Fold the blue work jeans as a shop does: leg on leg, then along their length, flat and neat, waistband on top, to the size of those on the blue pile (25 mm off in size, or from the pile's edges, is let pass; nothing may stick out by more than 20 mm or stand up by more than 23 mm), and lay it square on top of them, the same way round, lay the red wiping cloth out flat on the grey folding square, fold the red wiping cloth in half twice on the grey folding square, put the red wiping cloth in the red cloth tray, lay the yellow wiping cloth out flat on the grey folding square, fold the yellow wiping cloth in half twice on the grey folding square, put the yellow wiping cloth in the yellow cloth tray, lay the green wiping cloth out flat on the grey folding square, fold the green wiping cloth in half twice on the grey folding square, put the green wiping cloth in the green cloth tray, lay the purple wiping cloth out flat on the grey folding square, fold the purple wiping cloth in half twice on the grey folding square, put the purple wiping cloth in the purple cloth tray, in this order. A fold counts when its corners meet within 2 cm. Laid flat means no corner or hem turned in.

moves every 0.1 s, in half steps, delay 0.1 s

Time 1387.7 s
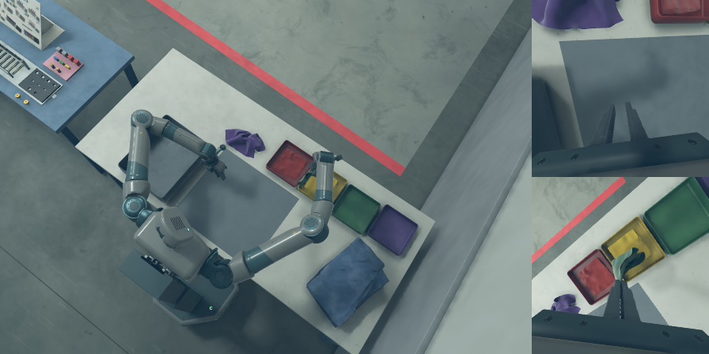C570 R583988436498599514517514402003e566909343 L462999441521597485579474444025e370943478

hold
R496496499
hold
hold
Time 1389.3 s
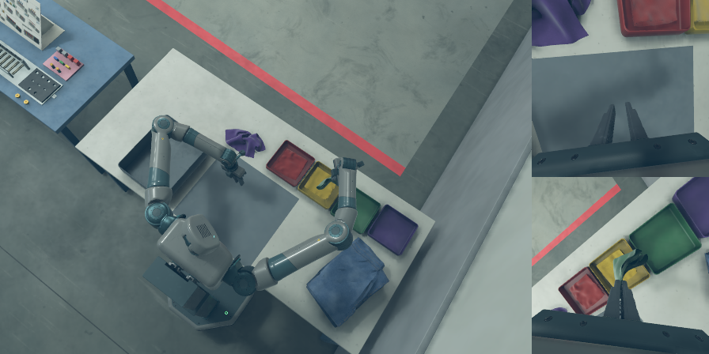C570 R611988428497599514517514402003e594909335 L491999433521597485579474444025e398943470

B519444499
B517451500
B514459500
B510470499
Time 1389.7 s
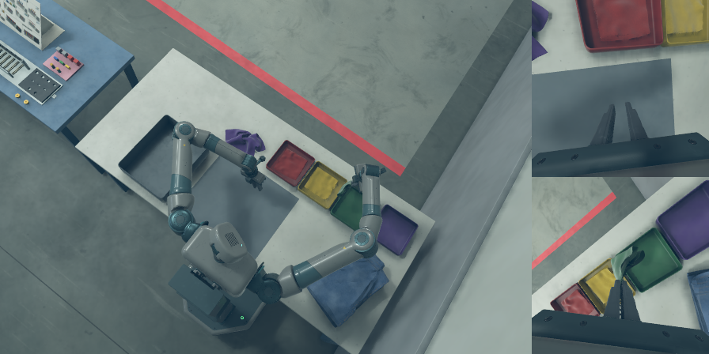C570 R635988420497599514517514402003e618909328 L515999426521597485579475444025e422943463

B506483500
hold
hold
hold
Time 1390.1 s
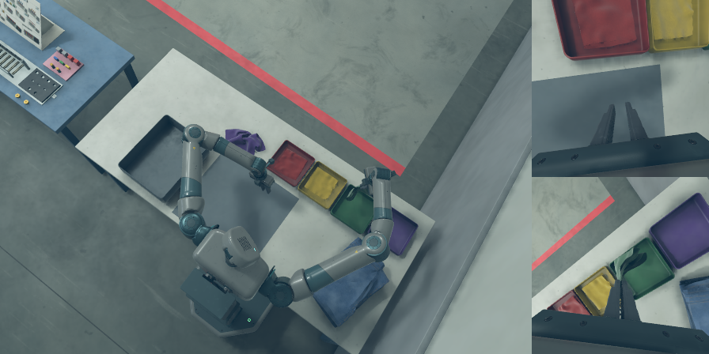C570 R644988418497599514517514402003e627908326 L524999423521597485579475444025e430943460

R500498497500502500500
hold
hold
hold
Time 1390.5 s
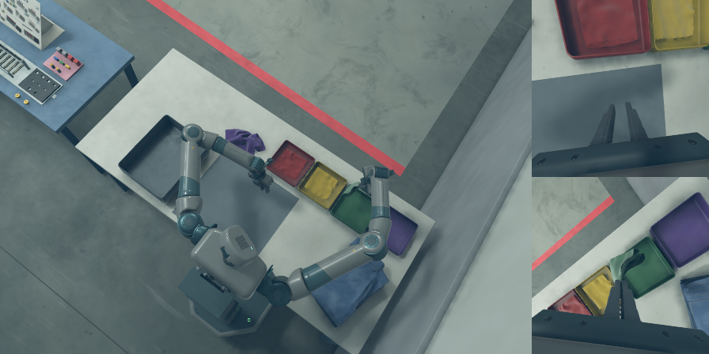C570 R643988418498599514516514402003e626909326 L523999424521597485579474444025e430943460

hold
hold
hold
hold
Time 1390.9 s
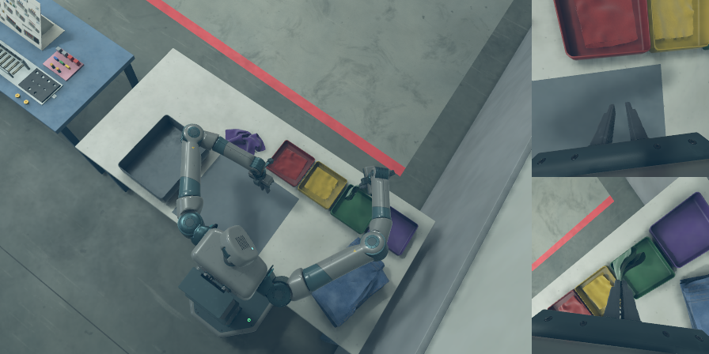C570 R643988418498599514516514402003e627909326 L523999424521597485579474444025e430943460

hold
hold
hold
hold
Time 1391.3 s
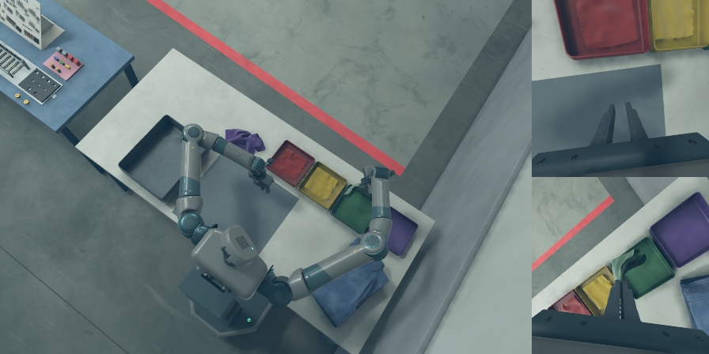C570 R643988418498599514516514402003e627909326 L523999424521597485579474444025e430943460

hold
hold
hold
hold
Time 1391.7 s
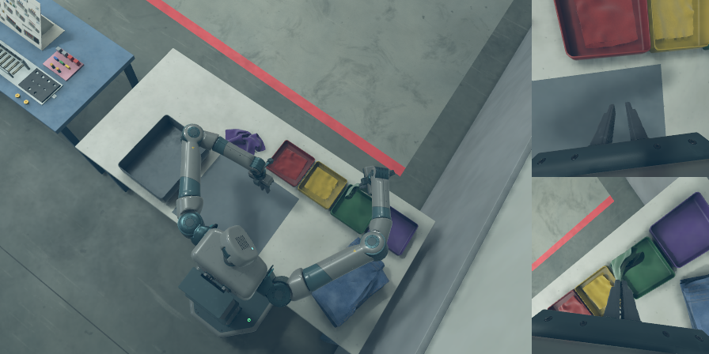C570 R643988418498599514516514402003e627909326 L523999424521597485579474444025e430943460

hold
hold
hold
hold
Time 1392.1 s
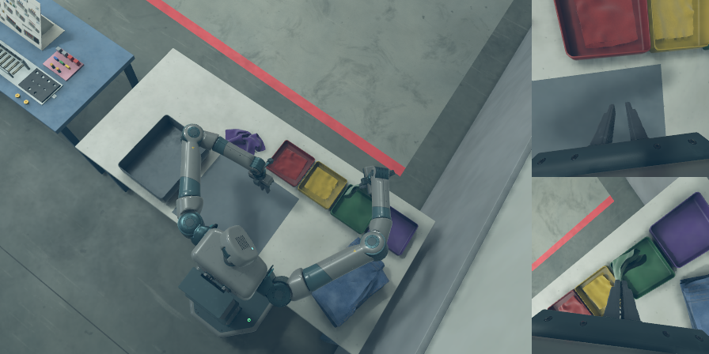C570 R643988418498599514516514402003e627909326 L523999424521597485579474444025e430943460

hold
hold
hold
hold
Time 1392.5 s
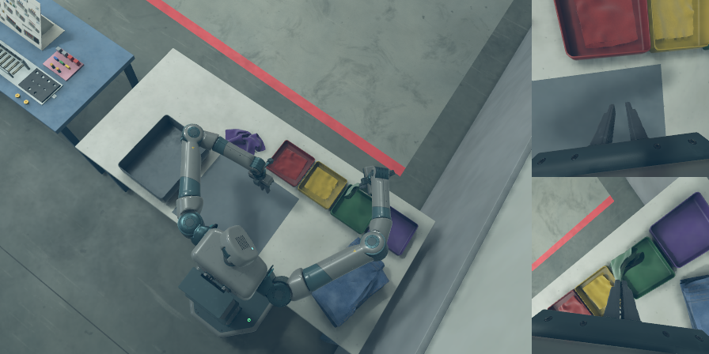C570 R643988418498599514516514402003e627909326 L523999424521597485579474444025e430943460

hold
hold
hold
hold
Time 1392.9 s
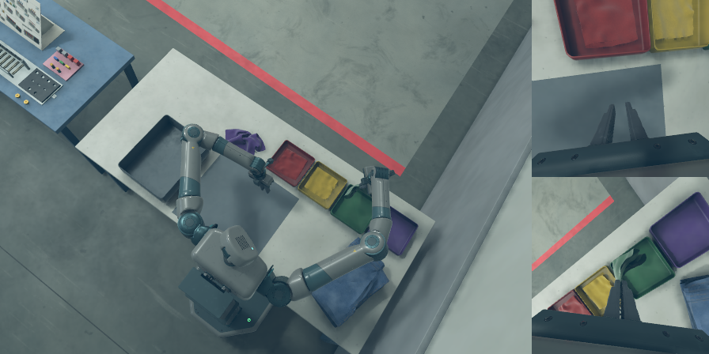C570 R643988418498599514516514402003e627909326 L523999424521597485579474444025e430943460

hold
hold
hold
hold
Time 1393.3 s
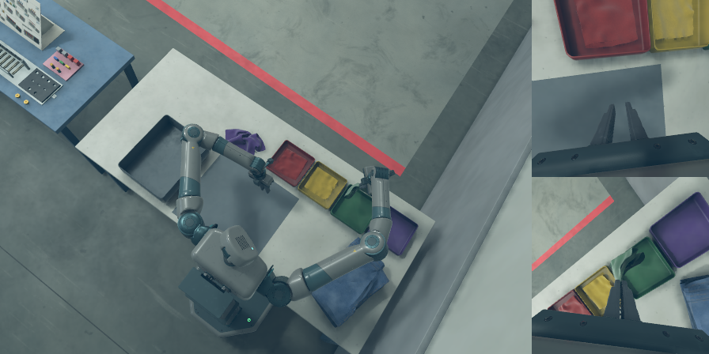C570 R643988418498599514516514402003e627909326 L523999424521597485579474444025e430943460

hold
hold
hold
hold
hold
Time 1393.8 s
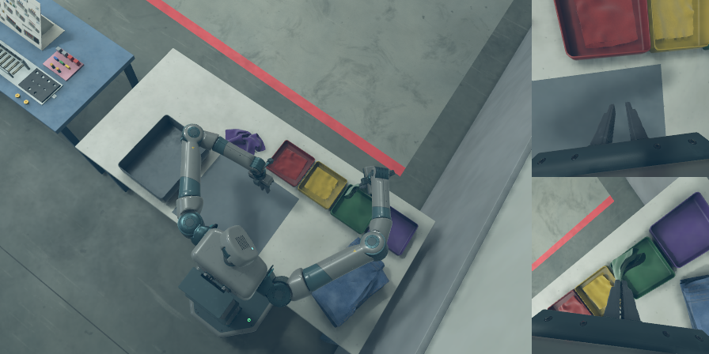C570 R643988418498599514516514402003e627909326 L523999424521597485579474444025e430943460

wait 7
R498504493
R497510489501498501500
R496522480503496500500
R495532473503492500500
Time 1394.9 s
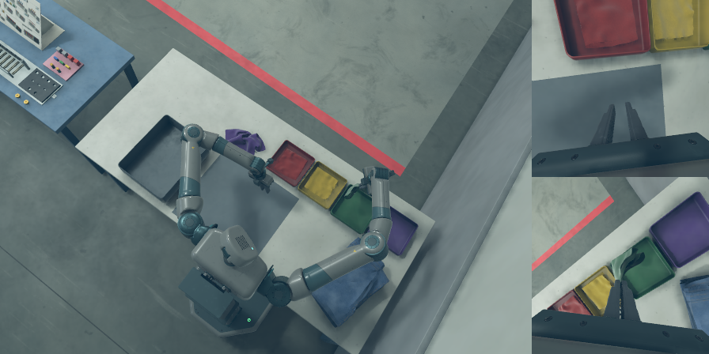C570 R643989418498599514516514402003e627909325 L523999424521597485579474444025e430943460

R494540468506492500500
R494544468504490501500
R495542473504492501500
R495538479504494501500
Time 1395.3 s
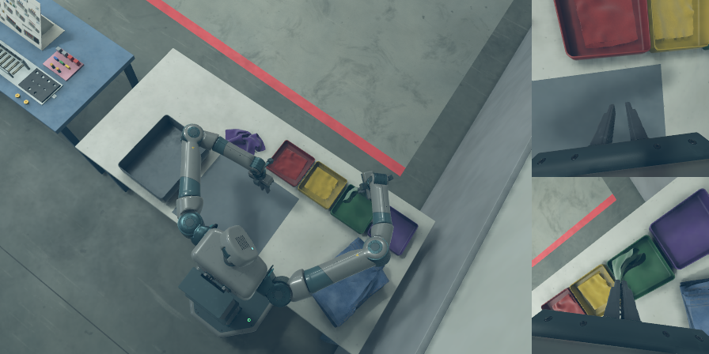C570 R642994414497599516520516403003e630911320 L523999424521597485579474444025e430943460

R497536486503494500500
R495534490503496500500e507516495
R495534493503496500500
R494534495504496501500
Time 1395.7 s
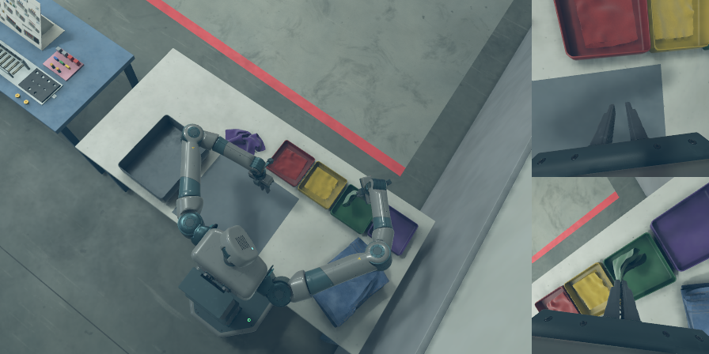C570 R642999411496598518524518405003e632914317 L523999424521597485579474444025e430943460

R495534493
R495532490504496501500
R498530487507498501500
R499528483509498502500
